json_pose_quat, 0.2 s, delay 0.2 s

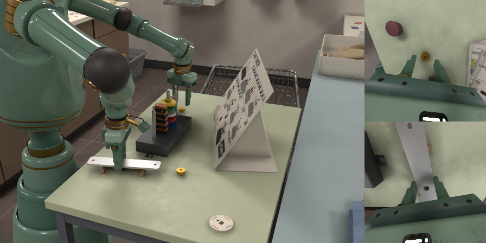R 239 -255 31, 0 0 -100, -34 -94 0, 42. L 514 119 47, 0 0 -100, 69 -72 0, 46. Base. Camera 189 -1278 662, 20 87 -44, 97 -23 0
{"right": {"position": [0.239, -0.255, 0.031], "rotation": [0.001, -0.985, 0.171, 0.002], "gripper": 0.042}, "left": {"position": [0.514, 0.119, 0.047], "rotation": [0.002, -0.928, -0.374, 0.000], "gripper": 0.046}, "base": [0.000, 0.000, 0.000]}

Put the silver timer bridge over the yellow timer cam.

{"right": {"position": [0.244, -0.258, 0.064], "rotation": [0.002, -0.982, 0.188, 0.002], "gripper": 0.025}}
